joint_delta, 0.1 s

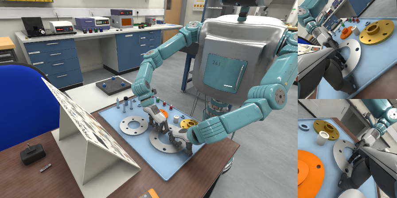R joints 71 24 -70 63 95 -60 -59, 579 -94 7, 0 2 -100, 11 99 2, 22, tips 17 21 108, 18 71 108, 6 45 63. L joints 68 1 -40 36 69 -78 -80, 594 35 2, 0 -1 -100, 10 99 -1, 30, tips 15 -16 107, 16 -78 107, 6 -43 74. Torso joints 226. Base. Camera 1005 215 514, -64 -56 -53, -67 74 3

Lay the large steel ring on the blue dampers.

R501502501503501499501485t500516494i502484492m500500500 L501499501495501502497499t500500499i500499501m500500500 B500500500
